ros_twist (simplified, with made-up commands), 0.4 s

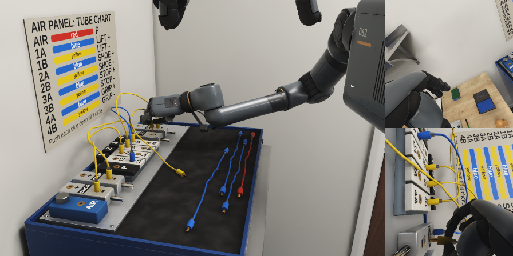R 608 -408 76, 54 -57 -63, 84 43 33, 1, tips 17 33 108, 25 56 109, 6 45 64, -14 43 57. L 421 331 441, 0 0 -100, -100 0 0, 96, tips 17 13 122, 29 -106 123, 6 -107 125, -18 -107 121. Base. Camera 460 652 453, 1 -94 -35, -100 -1 0

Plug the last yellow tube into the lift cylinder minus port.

right_twist: {linear: {x: 0.000, y: 0.000, z: 0.000}, angular: {x: 0.00, y: 0.00, z: 0.00}}
right_gripper: {position: 0.000}
right_thumb: {thumb_x: 0.000, thumb_y: 0.000, thumb_z: 0.000}
right_index: {index_x: 0.000, index_y: 0.000, index_z: 0.000}
right_middle: {middle_x: 0.000, middle_y: 0.000, middle_z: 0.005}
right_ring: {ring_x: 0.000, ring_y: 0.000, ring_z: 0.000}
left_twist: {linear: {x: 0.000, y: 0.000, z: 0.000}, angular: {x: 0.00, y: 0.00, z: 0.00}}
left_gripper: {position: 0.096}
left_thumb: {thumb_x: 0.000, thumb_y: 0.000, thumb_z: 0.000}
left_index: {index_x: 0.000, index_y: 0.000, index_z: 0.000}
left_middle: {middle_x: 0.000, middle_y: 0.000, middle_z: 0.000}
left_ring: {ring_x: 0.000, ring_y: 0.000, ring_z: 0.000}
cmd_vel: {linear: {x: 0.000, y: 0.000}, angular: {z: 0.000}}
